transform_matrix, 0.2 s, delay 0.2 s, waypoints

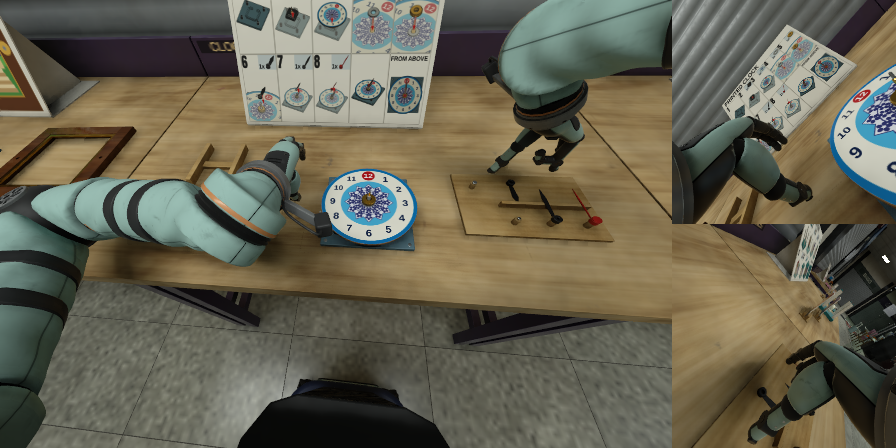R 586 -270 48, 0 -1 -100, 8 -100 1, 61, tips 12 -11 103, 13 89 104, 5 37 63. L 546 113 46, 45 2 -89, -89 -3 -45, 60, tips 13 -3 104, 18 -75 105, 4 -75 105. Base. Camera 273 9 327, 53 8 -84, 10 -99 -4
right matrix: 0.997 0.077 -0.001 0.586 0.077 -0.997 -0.007 -0.270 -0.002 0.007 -1.000 0.048; gripper: 0.061; thumb: 0.012 -0.011 0.103; index: 0.013 0.089 0.104; middle: 0.005 0.037 0.063
left matrix: 0.037 -0.891 0.453 0.546 -0.999 -0.034 0.015 0.113 0.002 -0.453 -0.891 0.046; gripper: 0.060; thumb: 0.013 -0.003 0.104; index: 0.018 -0.075 0.105; middle: 0.004 -0.075 0.105
base: 0.000 0.000 0.000

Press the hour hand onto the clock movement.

right matrix: 0.997 0.081 -0.003 0.588 0.081 -0.997 0.001 -0.269 -0.003 -0.001 -1.000 0.040; gripper: 0.034; thumb: 0.013 0.006 0.094; index: 0.013 0.066 0.091
left matrix: 0.024 -0.891 0.454 0.546 -1.000 -0.022 0.011 0.113 0.000 -0.454 -0.891 0.045; index: 0.018 -0.076 0.105; middle: 0.004 -0.074 0.105
